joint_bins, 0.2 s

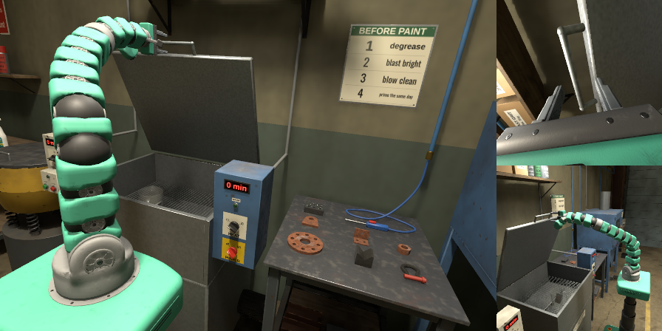R joints 33 1 -30 6 25 12 -47, 695 292 772, 100 0 -2, -2 -1 -100, 55. Torso joints 437. Camera -340 -480 653, 90 30 -31, 34 -94 7

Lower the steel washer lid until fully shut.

132 139 130 115 80 138 153 111 125
